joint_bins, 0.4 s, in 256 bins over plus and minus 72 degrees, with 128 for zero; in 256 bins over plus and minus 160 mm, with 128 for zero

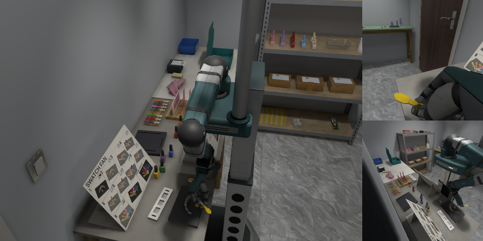R joints -85 97 127 -93 53, 48 281 96, -45 40 -80, 70 71 -4, 0, tips 16 37 124, 16 57 125, 7 45 63. Torso joints 936. Base. Camera -74 1110 1193, 20 -77 -60, -97 -23 -3

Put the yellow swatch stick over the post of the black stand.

126 132 126 125 129 0 128 126 128 128 130 129 128 128 128 128 128 128 128
